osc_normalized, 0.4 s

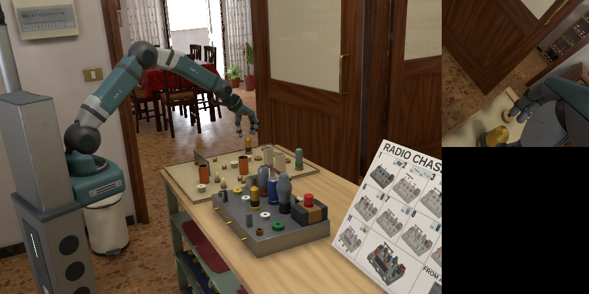R 729 -90 922, 0 0 -100, 99 -16 0, 43, tips 15 18 124, 21 76 125, 4 76 125. Base. Camera -462 -1239 1422, 64 70 -32, 72 -69 -8

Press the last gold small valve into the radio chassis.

[0.011, 0.000, -0.065, -0.004, 0.001, -0.003, 0.10, 0.000, 0.000, 0.000, 0.000, 0.000, 0.000, 0.000, 0.000, 0.000, 0.000, 0.000, 0.000]
